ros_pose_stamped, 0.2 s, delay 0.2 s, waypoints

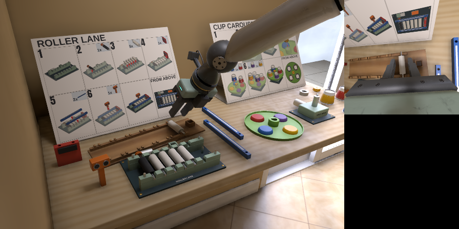R 718 39 64, 49 25 -84, 11 -97 -23, 32. Base. Camera 106 378 425, 78 -41 -47, -46 -89 1
pose: {position: {x: 0.7180, y: 0.0391, z: 0.0641}, orientation: {x: -0.958, y: -0.026, z: -0.259, w: 0.125}}
gripper: {position: 0.0323}
base: {forward: 0.0000, left: 0.0000, turn_left: 0.000}

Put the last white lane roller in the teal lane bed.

pose: {position: {x: 0.7178, y: 0.0458, z: 0.0427}, orientation: {x: -0.957, y: -0.025, z: -0.259, w: 0.125}}
base: {forward: 0.0000, left: -0.0006, turn_left: 0.000}
